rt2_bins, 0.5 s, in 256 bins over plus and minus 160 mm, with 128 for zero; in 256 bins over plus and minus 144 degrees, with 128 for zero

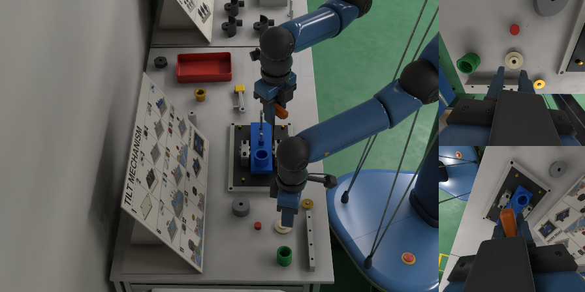R 552 15 195, 0 0 -100, 96 29 0, 21. L 609 213 57, 0 0 -100, -59 -81 0, 30. Base. Camera 1071 986 1286, -24 -63 -74, -92 40 -4

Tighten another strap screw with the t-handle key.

0 119 132 122 128 128 175 228 128 128 128 128 128 128 174 128 128 128
